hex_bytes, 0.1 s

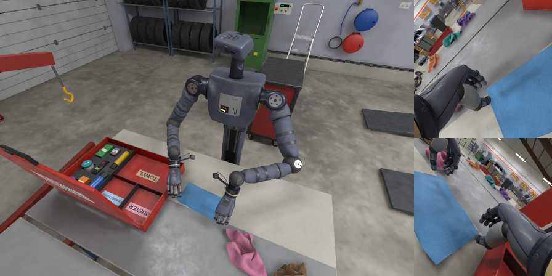R -147 934 584, 3 95 -31, 10 -31 -95, 30, tips 15 24 124, 21 69 125, 4 70 125, -13 70 122, -28 72 109. L 76 938 457, -1 100 0, 51 0 86, 30, tips 15 -24 125, 21 -69 126, 4 -70 126, -13 -70 122, -27 -72 110. Base. Camera 982, 1 67 74, 100 -1 0

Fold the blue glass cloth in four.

7FA80A7D6800800800A728008008008008008008008008008008008008008008007ED7EE7D1800800800A7E800800800800800800800800800800800800800800800800800800
